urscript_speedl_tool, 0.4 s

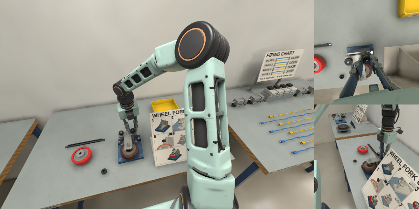R -140 582 455, 0 100 0, 93 0 37, 25. Base. Camera 715, 0 66 75, 100 0 0

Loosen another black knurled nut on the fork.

speedl(in_tool([-0.001, -0.002, 0.002, 0.00, -0.01, 1.90]), a=5)
rq_move(180)
set_base([0.000, 0.000, 0.000])
